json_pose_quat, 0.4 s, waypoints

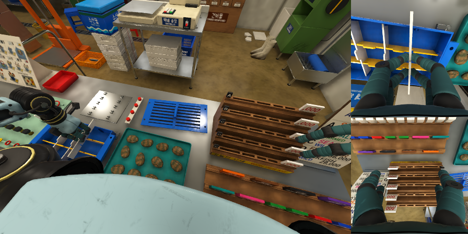R 283 -312 313, 0 0 -100, 0 100 0, 112, tips 19 -66 131, 19 66 131, -19 66 131, -19 -66 131. L 220 467 95, -6 0 -100, 12 -99 -1, 0, tips 19 8 130, 19 -6 131, -19 -7 131, -19 7 131. Base. Camera 124 18 572, 52 14 -84, 25 -97 0
{"right": {"position": [0.283, -0.312, 0.313], "rotation": [0.001, 0.000, -1.000, 0.001], "gripper": 0.112, "thumb": [0.019, -0.066, 0.131], "index": [0.019, 0.066, 0.131], "middle": [-0.019, 0.066, 0.131], "ring": [-0.019, -0.066, 0.131]}, "left": {"position": [0.220, 0.467, 0.095], "rotation": [0.003, -0.998, -0.062, 0.032], "gripper": 0.000, "thumb": [0.019, 0.008, 0.130], "index": [0.019, -0.006, 0.131], "middle": [-0.019, -0.007, 0.131], "ring": [-0.019, 0.007, 0.131]}, "base": [0.000, 0.000, 0.000]}

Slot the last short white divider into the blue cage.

{"right": {"position": [0.283, -0.312, 0.312], "rotation": [0.000, 0.000, -1.000, 0.000]}, "left": {"position": [0.195, 0.460, 0.094], "rotation": [-0.001, -0.999, 0.002, 0.037], "thumb": [0.019, -0.002, 0.125], "index": [0.019, 0.011, 0.121], "middle": [-0.019, 0.010, 0.122], "ring": [-0.019, -0.010, 0.121]}}
